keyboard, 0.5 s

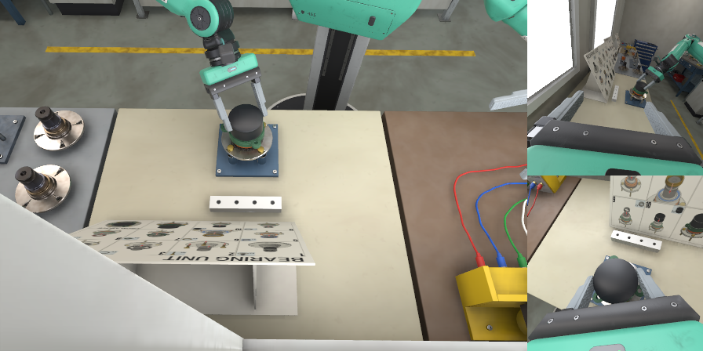R -37 584 443, 30 78 -56, -88 0 -47, 74. L 373 411 280, -97 24 -7, -8 -3 100, 110. Camera 717, 0 89 46, 100 0 0

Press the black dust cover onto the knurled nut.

R> r1 z18
